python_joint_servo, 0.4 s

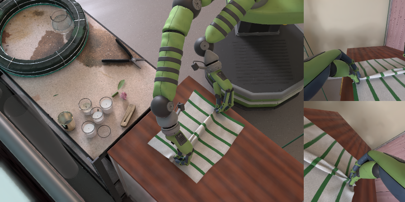R joints 35 57 25 49 -4 44 -81, 823 -524 779, 20 -14 -97, 72 69 5, 0, tips 14 29 146, 22 44 143, 6 43 144. L joints -73 96 -41 44 -32 65 139, 624 -360 779, 59 -9 -81, -56 -77 -32, 0, tips 15 -33 146, 25 -45 144, 6 -46 144. Torso joints 344. Camera 1264 -571 2131, -45 -3 -89, 1 100 -4
right.servo_j([0.619, 1.003, 0.430, 0.850, -0.072, 0.763, -1.405])
right.gripper.move(0.000)
right.move_thumb(0.014, 0.029, 0.146)
right.move_index(0.022, 0.044, 0.143)
right.move_middle(0.006, 0.043, 0.144)
left.servo_j([-1.278, 1.672, -0.713, 0.773, -0.567, 1.138, 2.422])
left.gripper.move(0.000)
left.move_thumb(0.015, -0.033, 0.146)
left.move_index(0.025, -0.045, 0.144)
left.move_middle(0.006, -0.046, 0.144)
torso.move(0.344)

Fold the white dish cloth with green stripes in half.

right.servo_j([0.618, 0.910, 0.459, 0.837, -0.033, 0.852, -1.354])
right.move_thumb(0.015, 0.038, 0.146)
right.move_index(0.022, 0.040, 0.141)
right.move_middle(0.006, 0.038, 0.142)
left.servo_j([-1.320, 1.568, -0.740, 0.821, -0.595, 1.167, 2.338])
left.move_thumb(0.015, -0.043, 0.146)
left.move_index(0.022, -0.039, 0.142)
left.move_middle(0.006, -0.042, 0.142)
